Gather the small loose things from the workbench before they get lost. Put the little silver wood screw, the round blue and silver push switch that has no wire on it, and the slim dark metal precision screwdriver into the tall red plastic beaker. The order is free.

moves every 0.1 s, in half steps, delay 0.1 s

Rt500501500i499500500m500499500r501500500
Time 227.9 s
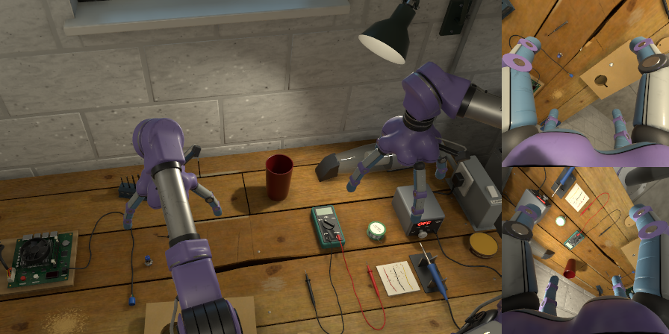C548 R588714434500600500402500481195t500390679i609500679m500609679r391500679 L455742425500600500598500519195t500610679i610500679m500390679r390500679

R489502508499498511500t500512500i488500500m500488500r512500500 L485500495500498500500
R474508523499496526500 L462500487500494500500
R455512539498494541500t500510499i489500499m500489499r511500499 L440498481503490499500
R440516549499492550500t500506499i490500499m500490499r510500499 L427498477503486499500
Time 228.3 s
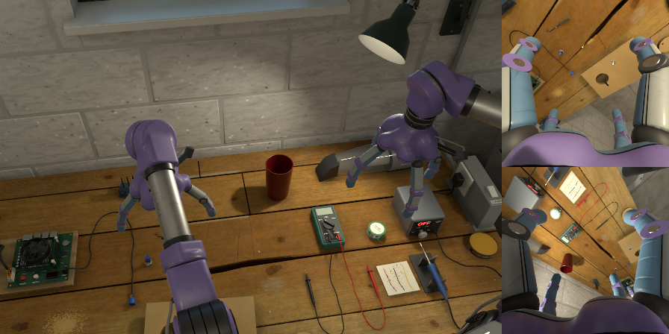C548 R584715437487599499403488479177t500402679i598500679m500598679r402500679 L450741424500600500598500522195t500610679i610500679m500390679r390500679

R430520556499492555500t500505500i489500500m500489500r511500500 L417498470504484500500
R423526561497494558500t500506500i488500500m500488500r512500500 L408496466506484501500
R419530564495494557500t500507500i487500500m500487500r513500500 L408500466507484499500
R427530557495496553500t500508500i488500500m500488500r512500500 L418498468504484500500
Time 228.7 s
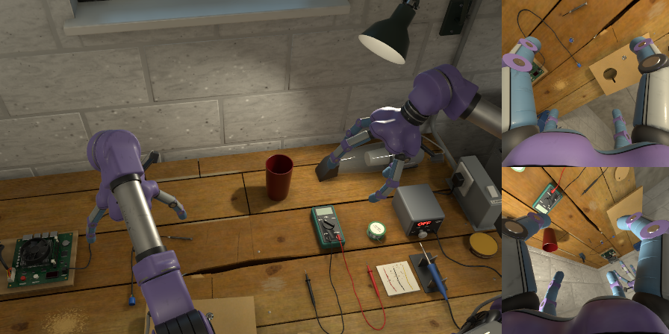C548 R567719449449586495417450475156t500409679i585500679m500585679r415500679 L432741417500600504594499533195t500610679i610500679m500390679r390500679

R436526547496498547500t500508500i488500500m500488500r512500500 L428498471504486500500
R437526546496498547500t500509500i488500500m500488500r512500500 L437496475506488501500
R439528545494500546500t500509500i488500500m500488500r512500500 L439498476506488501500
R445528543495502544500t500510500i488500500m500488500r512500500 L441498475506488501500
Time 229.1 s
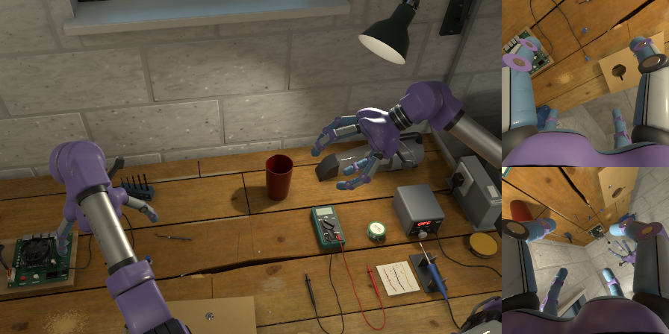C548 R553724459424564490440424475131t500420679i570500679m500570679r430500679 L417741411500600508591497542195t500610679i610500679m500390679r390500679

R446530545497504545500t500510500i488500500m500488500r512500500 L447496477505488503500
R442530548495506548500t500512500i488500500m500488500r512500500 L450498479505490503500
R442530548494510550500t500512500i488500500m500488500r512500500 L453500478506490501500
R441532550496514551500t500512500i488500500m500488500r512500500 L455498479506490501500
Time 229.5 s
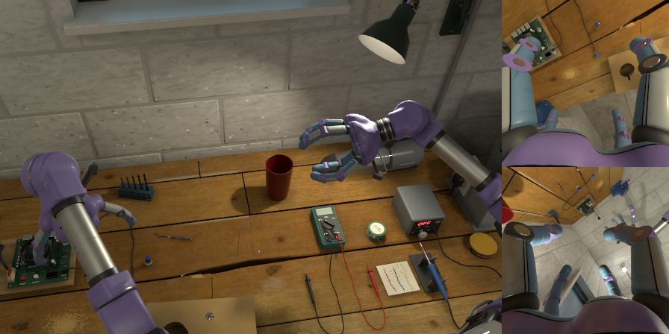C548 R541729468407534490468407480103t500433679i556500679m500556679r444500679 L405740407498599512587495549195t500610679i610500679m500390679r390500679

R438532553496518551500t500512500i488500500m500488500r512500500 L460498481505492503500
R437528554496520551500t500512500i488500500m500488500r512500500 L467498485505494503500
R436526552496524551500t500512500i488500500m500488500r512500500 L473500487504494500500
R432524552494528550500t500512500i488500500m500488500r512500500 L480500491
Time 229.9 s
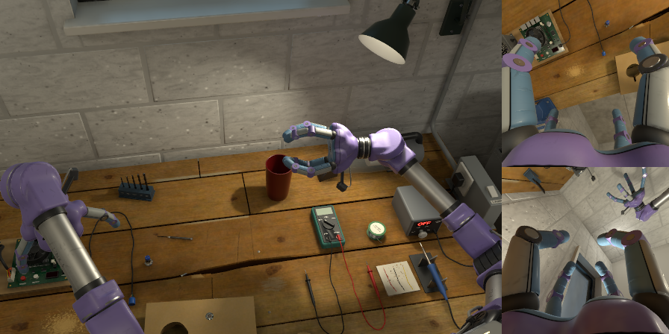C548 R527734479400498501502401485074t500449679i542500679m500542679r458500679 L397739403496599516584494554195t500610679i610500679m500390679r390500679

R424522553492532545500t500512500i489500500m500489500r511500500 L491500496502498501500
R418520552491536542500t500512500i494500500m500494500r506500500
R409520548490540535500t500512500i495500500m500495500r505500500
R402524545486544529500t500503498i493500497m500493497r507500497
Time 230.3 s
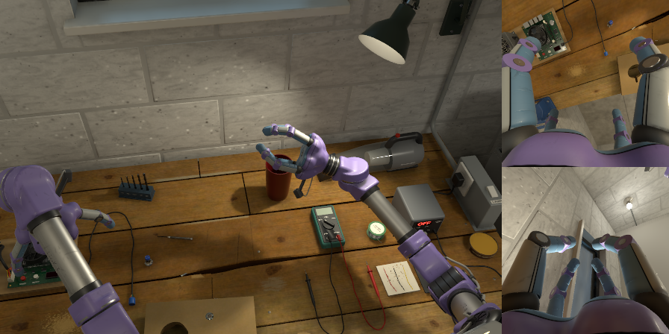C548 R511738491409467524531406486047t500464679i531500679m500531679r469500679 L395740402496598517583494555195t500610679i610500679m500390679r390500679

R394528539483546518500t500502500i498500500m500498500r502500500
R385536533481548509500t500507498i490500496m500490496r510500496
R385542519477548498500t500519492i477500487m500477487r523500487
R390546508471548491500t500500501i503500501m500503501r497500501
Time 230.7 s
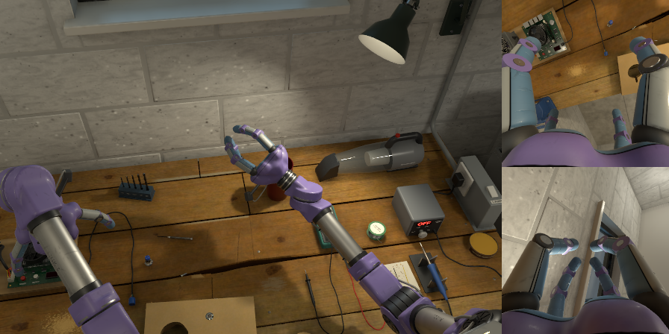C548 R491743499423461551538408486038t500469678i526500678m500526678r474500678 L396740402496598517583494555195t500610679i610500679m500390679r390500679

R410542500473542487500t500496503
R428536493475534486500
R441540490475528484500
R443540480470528479500m500502501r498500501
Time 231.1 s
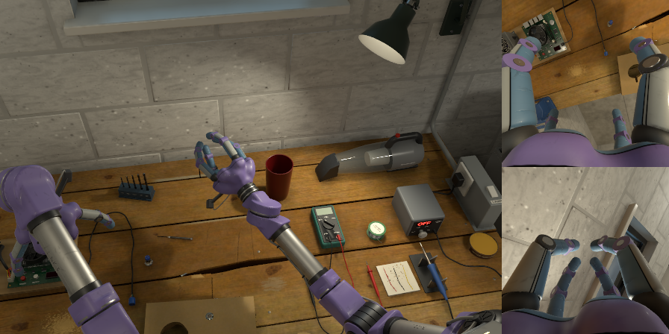C548 R470753500441480578526404495037t500471679i528500678m500528678r472500678 L396740402496598517583494555195t500610679i610500679m500390679r390500679

R442542468464528477500
R445548457459524474500
R447552449453518474500
R446558440446506473500
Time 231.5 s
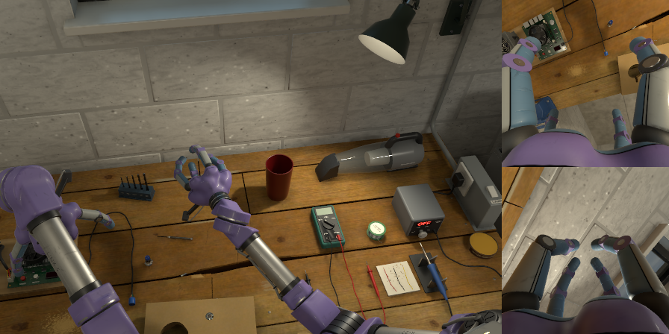C548 R458764492455511589510402517038t500471679i529500679m500529679r471500679 L395740402496598517583494555195t500610679i610500679m500390679r390500679

R442562431443492476500
R442562426443480480500
R443558423444474483500
R448558418446470484500
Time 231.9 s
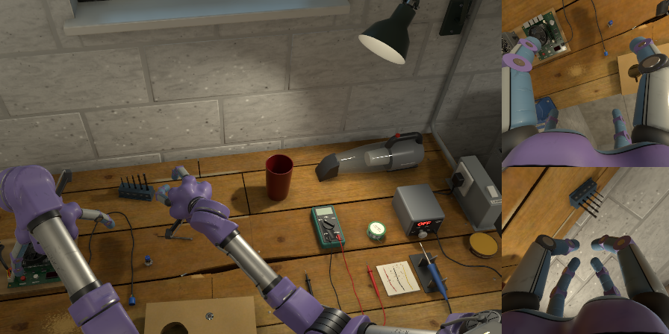C548 R446778476454551573492416553038t500471679i529500679m500529679r471500679 L395740402496598517583494555195t500610679i610500679m500390679r390500679

R452558414445466485500
R462558412447466486500
R471556416451468486500
R477554425458472487500
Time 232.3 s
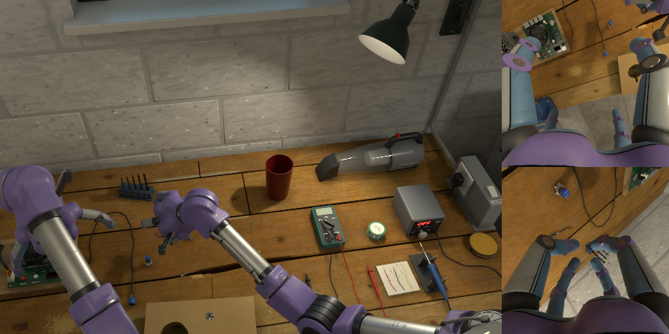C548 R436791456448577538469442575038t500471679i529500679m500529679r471500679 L395740402496598517583494555195t500610679i610500679m500390679r390500679

R483550437466474488500
R487544452475478493500
R490536464482484496500
R495522482490492498500
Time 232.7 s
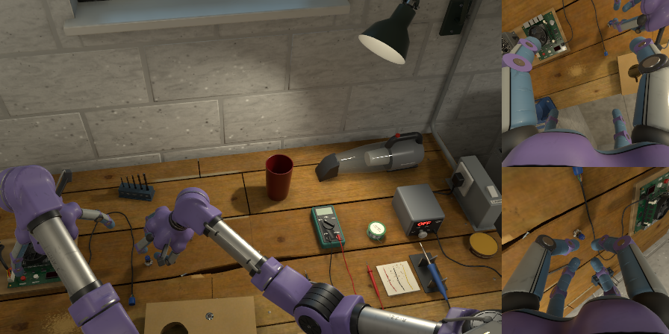C548 R432801442450586511452462579038t500471679i529500679m500529679r471500679 L395740402496598517583494555195t500610679i610500679m500390679r390500679

R498510495
hold
hold
hold
hold
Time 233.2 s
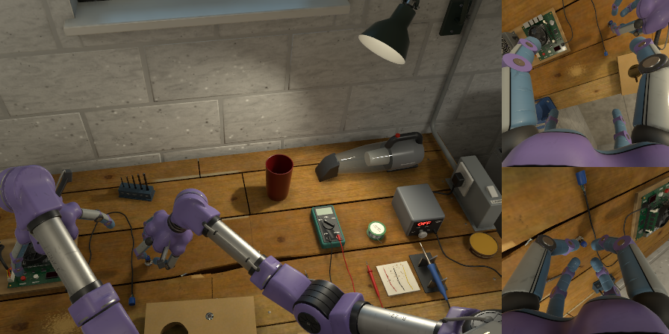C548 R432803440450587507449464579038t500471679i529500679m500529679r471500679 L395740402496598517583494555195t500610679i610500679m500390679r390500679

R494516504
R487534505498498499500
R482542505
R482540505
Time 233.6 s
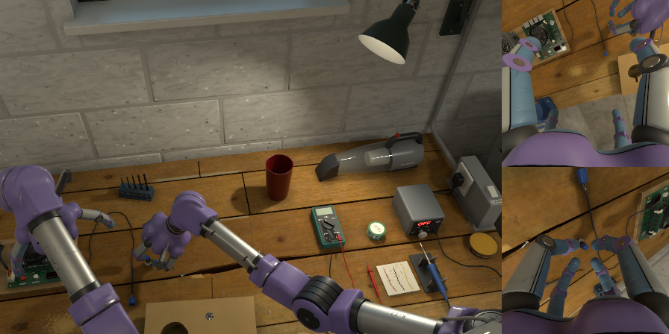C548 R430808441451587506449465578038t500471679i529500679m500529679r471500679 L395740402496598517583494555195t500610679i610500679m500390679r390500679

R485534504
R488526503
R492514503
hold
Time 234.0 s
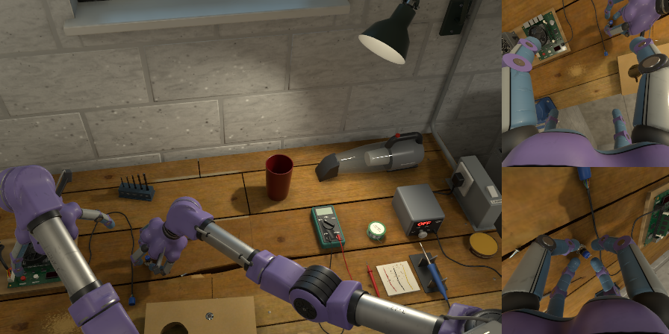C548 R427814441451587506449465578038t500471679i529500679m500529679r471500679 L395740402496598517583494555195t500610679i610500679m500390679r390500679

hold
hold
Rt500505500i495500500m500495500r505500500
hold
Rt500505500i495500500m500494500r506500500
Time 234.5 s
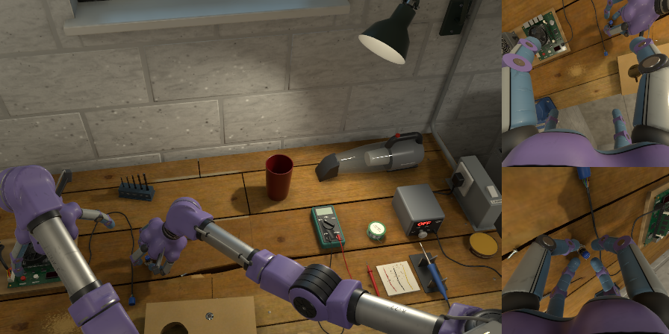C548 R426815441451587506449465578036t500472679i528500679m500528679r472500679 L395740402496598517583494555195t500610679i610500679m500390679r390500679

Rt500505500i495500500m500494500r506500500
Rt500505500i495500500m500494500r506500500
Rt500505500i495500500m500494500r506500500
Rt500505500i494500500m500494500r506500500
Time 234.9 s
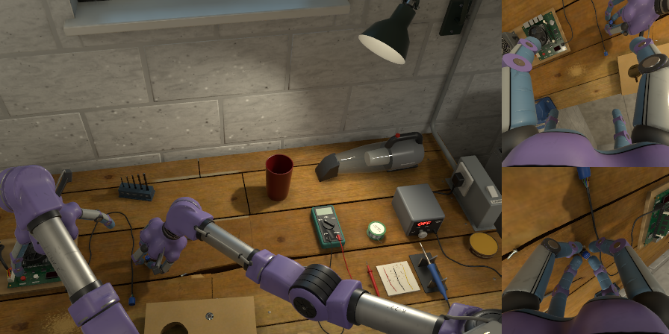C548 R426815441451587506449465578022t500479679i522500679m500521679r479500679 L395740402496598517583494555195t500610679i610500679m500390679r390500679

Rt500505500i495500500m500494499r506500499
Rt500501500i494500500m500496499r502500499
Rt500503498i495500497m500494497r506500497
Rt500505497i492500495m500491495r508500495
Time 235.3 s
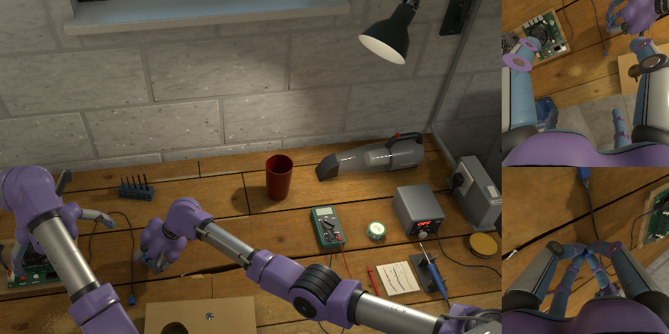C548 R426814441451587506449465578014t500483680i517500680m500517680r484500680 L395740402496598517583494555195t500610679i610500679m500390679r390500679

Rt500504497i495500496m500494496r507500496
Ri497500498m500496498r505500498
Rt500503498r504500498
hold
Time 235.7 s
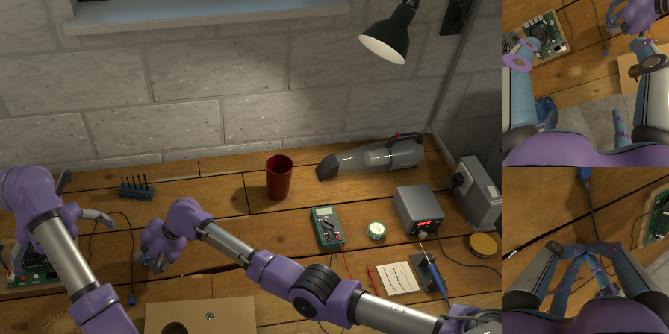C548 R426815441451587506449465578011t500484678i516500678m500515678r485500678 L395740402496598517583494555195t500610679i610500679m500390679r390500679

hold
R500492500i496500498
R500484500m500495497r505500497
R501474498i496500497
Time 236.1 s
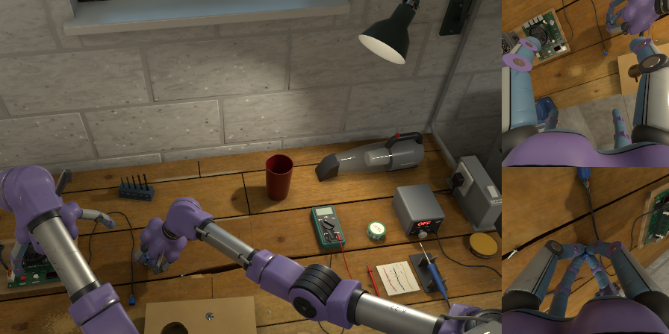C548 R427814442451587506449465578011t500484678i516500678m500515679r485500679 L395740402496598517583494555195t500610679i610500679m500390679r390500679

R502468501
R508460511498502499500
R520452523497502496500i495501498
R534444536495504496500
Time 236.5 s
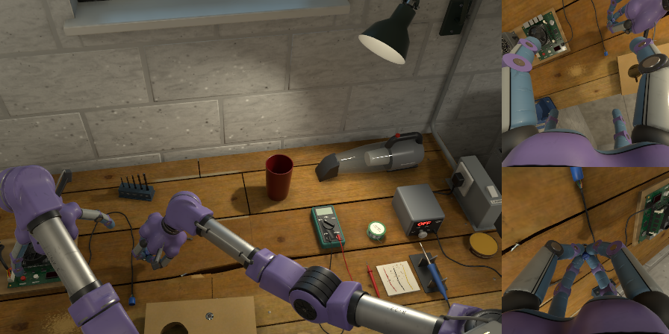C548 R427807442451587506449465579011t500484678i516499678m500515678r485500678 L395740402496598517583493555195t500610679i610500679m500390679r390500679

R546440544494506493500t500504498r506500497
R561442557494510489500m500495497
R578446569496514485500r506499497
R590454577496516485500i494500497
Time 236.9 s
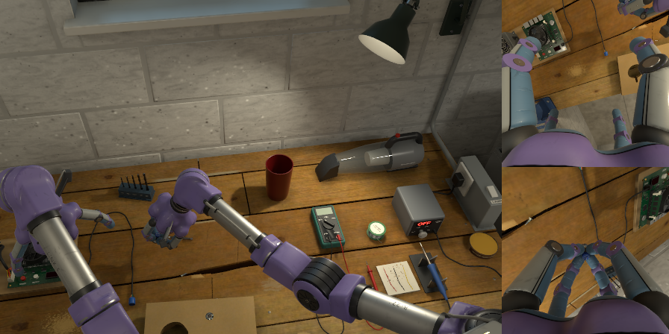C548 R437795451456589506451470582011t500484678i516500678m500515678r485500678 L395740402496598517583493555195t500610679i610500679m500390679r390500679

R596462578496516485500
R596462578495518487500
R597462576497518488500
R600464575497518488500
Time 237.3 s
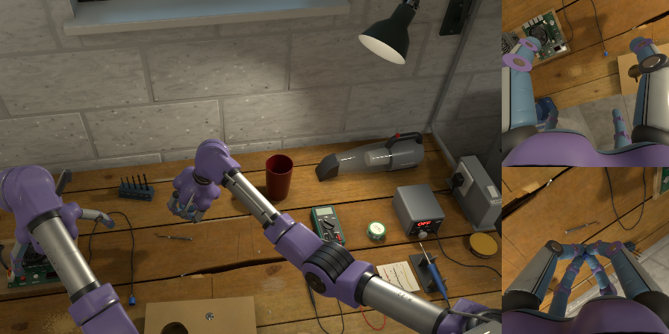C548 R457786468465593508459477588011t500484678i516500678m500515678r485500678 L395740402496598517583493555195t500610679i610500679m500390679r390500679

R600462573499520488500
R601462572499520488500
R602466570499520488500
R602466570500520491500
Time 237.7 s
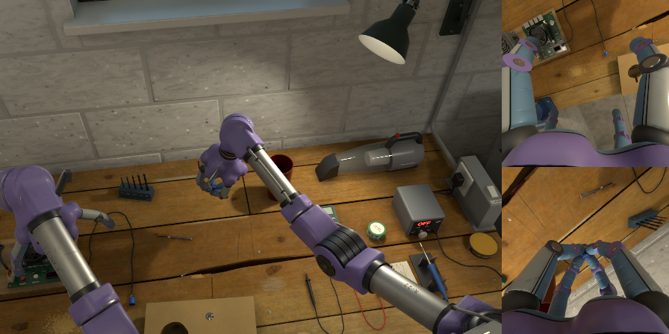C548 R478779483474596511470481594011t500484678i516500678m500515678r485500678 L395740402496598517583493555195t500610679i610500679m500390679r390500679

R601462567502520492500
R602462565501522494500
R599466562503522495500
R589482555503520495500m499495498
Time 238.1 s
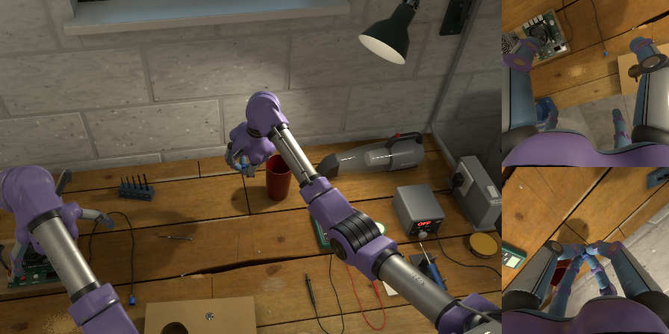C548 R500771498481597515484482597011t500484678i516500678m500515678r485500678 L395740402496598518583493555195t500610679i610500679m500390679r390500679

R575498544500518496500
R562518533499516497500
R550532526499514497500
R540542519498512499500
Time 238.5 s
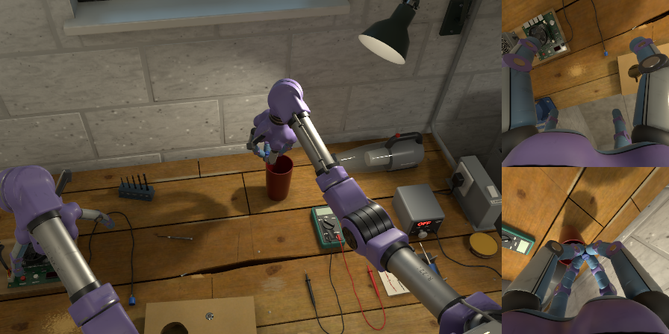C548 R517770508486598517497482598011t500484678i516500678m500515678r485500678 L395740402496598517583493555195t500610679i610500679m500390679r390500679

R529544514497510501500
R522546510496508503500
R516542508496506503500
R507526503
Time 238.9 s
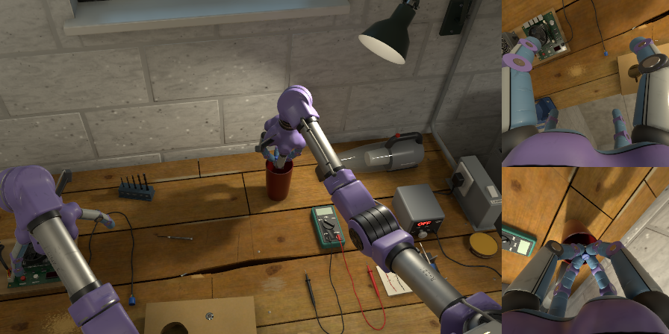C548 R524779511487598516505484599011t500484678i516500678m500515678r485500678 L395740402496598517583493555195t500610679i610500679m500390679r390500679

hold
R500500500
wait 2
Rt500502499i497500499m500498499r503500499
Rt500500499i499500500m500499500r501500500
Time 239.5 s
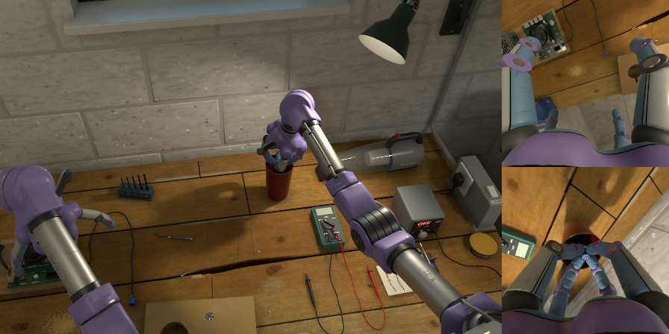C548 R525783512487598516506485599011t500484678i516500678m500515678r485500678 L395740402496598517583494555195t500610679i610500679m500390679r390500679

Rt500498500i502500500m500502500r498500500
Rt500496500i504500500m500504500r496500500
Rt500496500i504500499r496500499
Ri503500500m500505500r496500500
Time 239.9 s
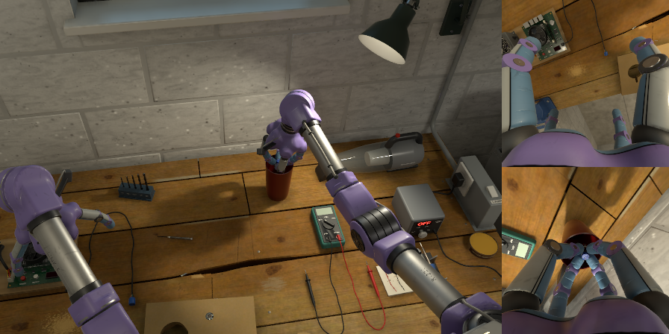C548 R525783512487598516506485599015t500482678i518500678m500517678r483500679 L395740402496598517583494555195t500610679i610500679m500390679r390500679

Ri503500500r497500500
Rt500499501i502500501r497500501
hold
hold
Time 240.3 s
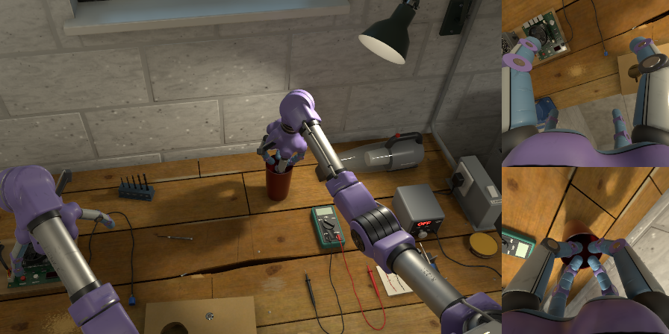C548 R525783512487598516506485599023t500479678i521500678m500521678r479500678 L395740402496598517583494555195t500610679i610500679m500390679r390500679

R500488500m500501500
R498476499
R489466495499498502500
R478462490
R467462487500496504500
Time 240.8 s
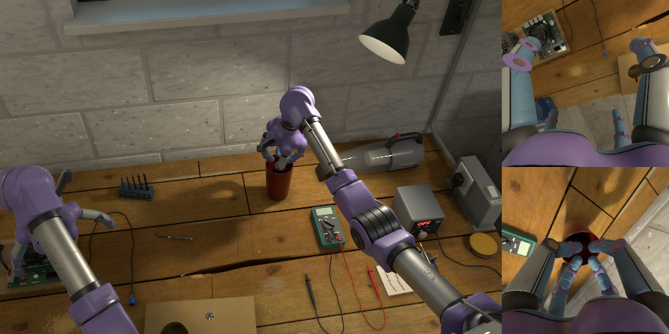C548 R524778511486598515506485599024t500478679i522500679m500522678r478500679 L395740402496598517583494555195t500610679i610500679m500390679r390500679

R457468480501496507500
R440478472501496512500
R420490463500494518500
R403502452499494522500
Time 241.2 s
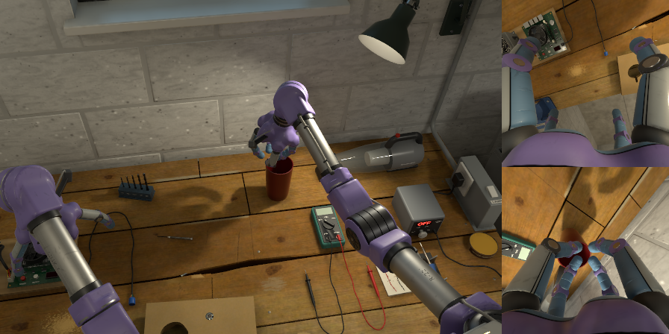C548 R515771507480597516504485599024t500478679i522500679m500522678r478500679 L396740402496598517583494555195t500610679i610500679m500390679r390500679

R396510445498494523500
R393512441497494525500
R395516438496496527500
R395516438495496529500
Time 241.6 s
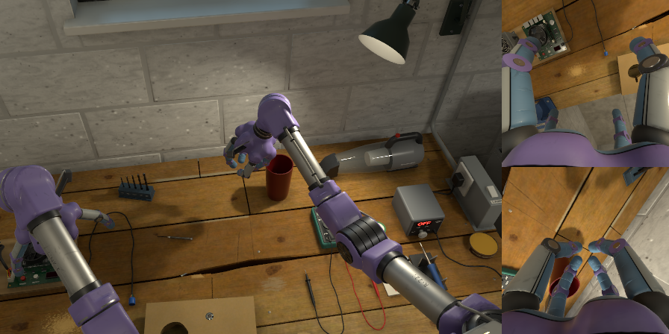C548 R493773496464592513502486599024t500478679i522500679m500522678r478500679 L395740402496598517583494555195t500610679i610500679m500390679r390500679

R395518436495496529500
R398516435495496529500
R399516433495498531500
R397516432495498531500
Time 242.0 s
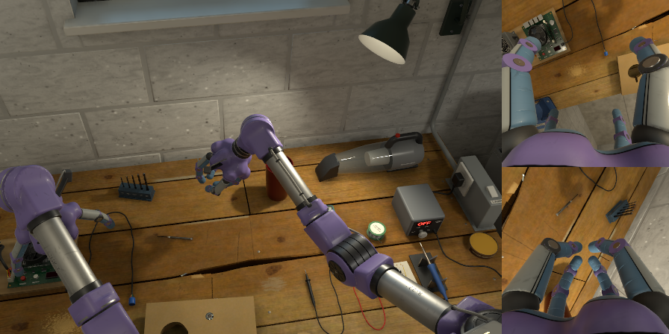C548 R470776482446584509502490599024t500478679i522500679m500522678r478500679 L395740402496598517583494555195t500610679i610500679m500390679r390500679

R400516431495500531500
R403514433495500529500
R411514436494500528500
R421512443495502524500
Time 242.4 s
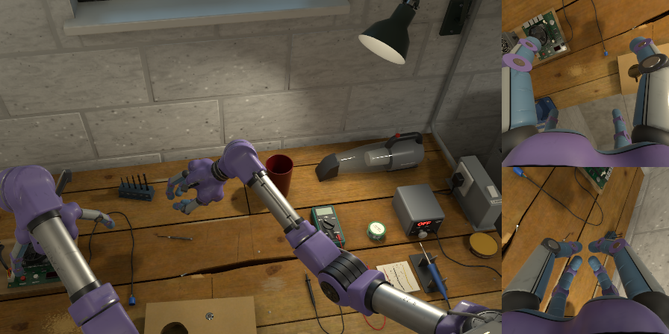C548 R448778467430571506503495600024t500478679i522500679m500522678r478500679 L395740402496598517583494555195t500610679i610500679m500390679r390500679

R432510451496502522500
R448508460496502518500
R461506471497502512500
R479506484499500506500
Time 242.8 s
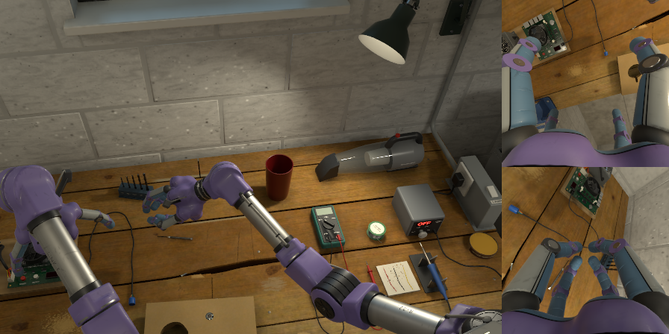C548 R432780456420560504505499600024t500478679i522500679m500522678r478500679 L395740402496598517583494555195t500610679i610500679m500390679r390500679

hold
hold
hold
hold
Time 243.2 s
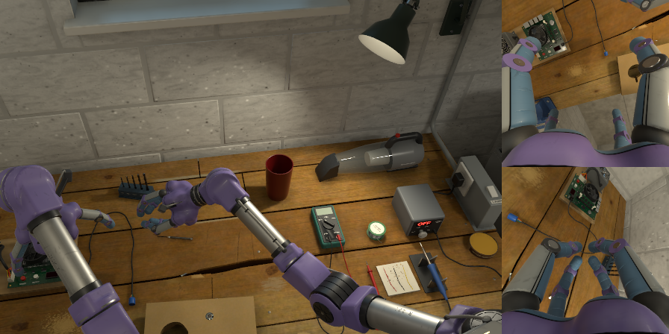C548 R430781454418557504505500600024t500478679i522500679m500522678r478500679 L395740402496598517583494555195t500610679i610500679m500390679r390500679

Rt500495502i507500503m500505502r493500502
Rt500474507i538500509m500525507r462500509
Rt500447507i577500504m500556508r423500504
Rt500436503i602500484m500573501r398500485
Rt500441494i582500476m500564493r419500476
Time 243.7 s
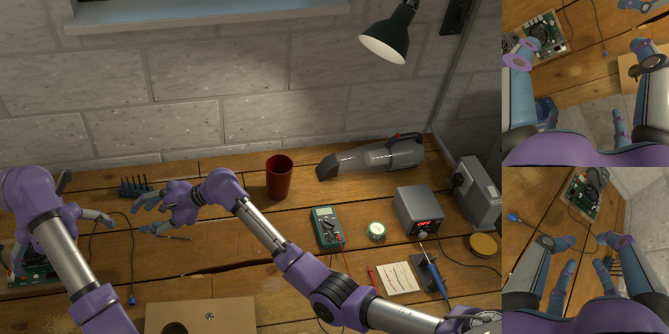C548 R430781454418557504505500600074t500452686i557500688m500546686r443500688 L395740402496598517583494555195t500610679i610500679m500390679r390500679

Rt500463492r453500478
Rt500480493i518500488r481500487
Rt500492497i512500490r488500490
Rt500497499r495500495
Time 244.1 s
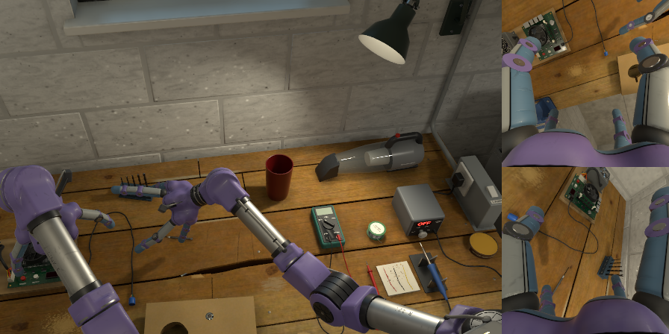C548 R430781454418557504505500600195t500392680i637500665m500608679r361500664 L395740402496598517583494555195t500610679i610500679m500390679r390500679

Rt500500501r490500491
Rt500501500
R498504510t500513500m500488500r494500494
R498514528
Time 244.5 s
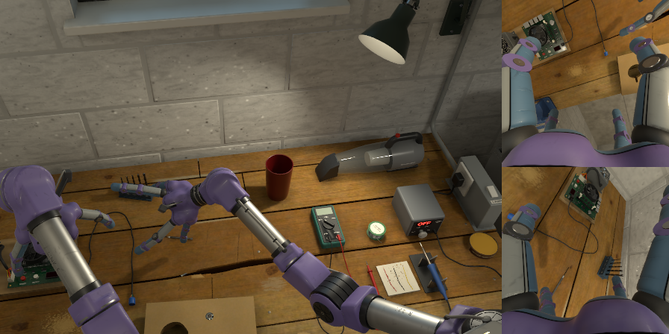C548 R430781454418557504505500600195t500390679i645500658m500609679r359500662 L395740402496598517583494555195t500610679i610500679m500390679r390500679

R499524539t500511500m500488500
R500528542499502502500t500506500m500489500
R499528535t500505500m500488500
R498530523t500505500m500488500
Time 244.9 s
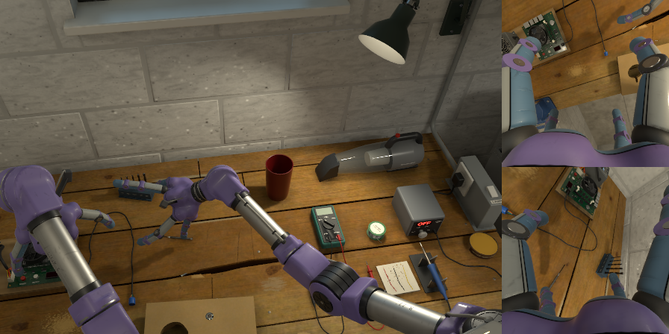C548 R429785461418557504505500600170t500404679i645500658m500594679r360500662 L395740402496598517583494555195t500610679i610500679m500390679r390500679

R499524513t500506500m500489500
Rt500508500m500488500
R502502501t500508500m500488500
Rt500508500m500488500
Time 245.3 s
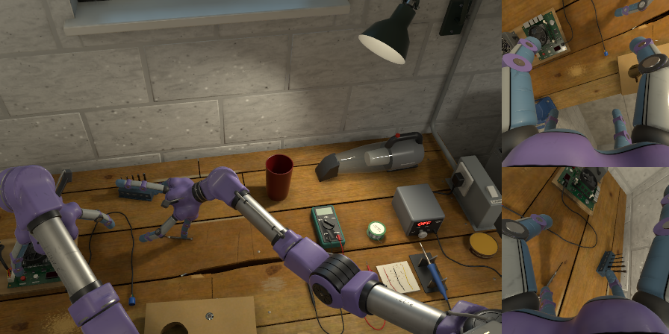C548 R429789465418557504505500600148t500412679i645500658m500580679r360500663 L395740402496598517583494555195t500610679i610500679m500390679r390500679

Rt500508500m500488500
Rt500508500m500488500
Rt500509500m500488500
Rt500509500m500488500
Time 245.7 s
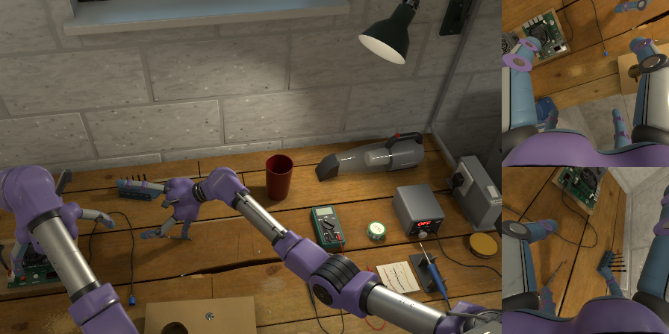C548 R429789465418557504505500600123t500422679i645500658m500565679r360500663 L395740402496598517583494555195t500610679i610500679m500390679r390500679

Rt500511500m500488500
R500502500t500511500m500488500
R500506500t500512500m500488495
R500510500t500512500m500487490
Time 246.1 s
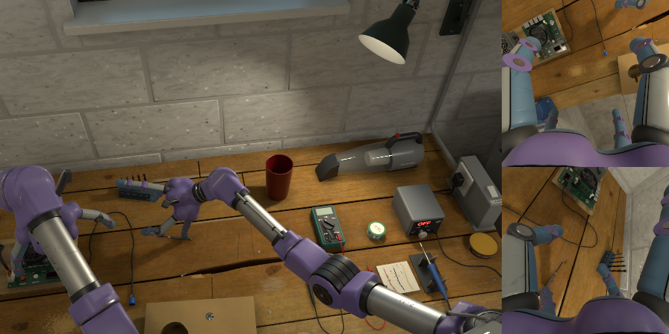C548 R429789465418557504505500600100t500433679i645500658m500553679r360500663 L395740402496598517583494555195t500610679i610500679m500390679r390500679

R500512500t500513500m500488487
R500512500t500513498m500488489
R500500500t500513492m500489493
Rt500512488m500490497
